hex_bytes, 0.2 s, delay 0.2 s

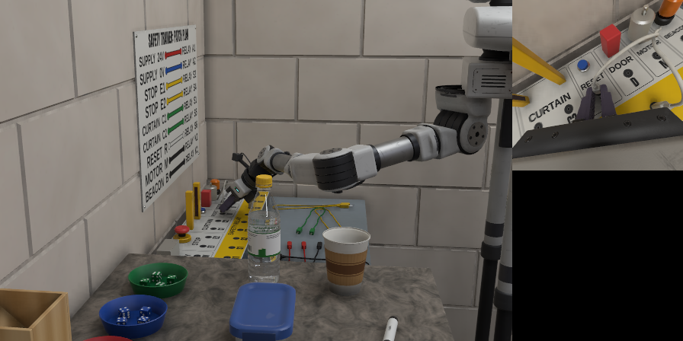R -93 577 1818, -61 73 33, 47 0 88, 12. Base. Camera 641, 0 25 97, 100 0 0

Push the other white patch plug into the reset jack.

7E1801826800800800FFF800800800
